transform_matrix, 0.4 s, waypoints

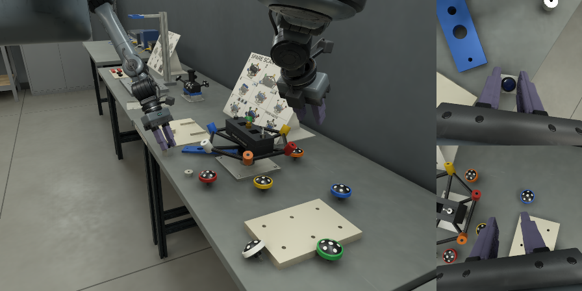R 530 -186 266, 51 26 -82, 45 -89 0, 36. L 299 263 40, 22 -46 -86, -90 -44 1, 27. Base. Camera 53 -768 531, 35 83 -43, 92 -39 0
right matrix: 0.731 0.449 0.514 0.530 0.368 -0.894 0.257 -0.186 0.575 0.002 -0.818 0.266; gripper: 0.036
left matrix: 0.384 -0.896 0.223 0.299 -0.768 -0.444 -0.460 0.263 0.512 0.005 -0.859 0.040; gripper: 0.027
base: 0.000 0.000 0.000

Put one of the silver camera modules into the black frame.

left matrix: 0.385 -0.896 0.223 0.296 -0.768 -0.444 -0.460 0.268 0.511 0.006 -0.859 0.072; gripper: 0.000
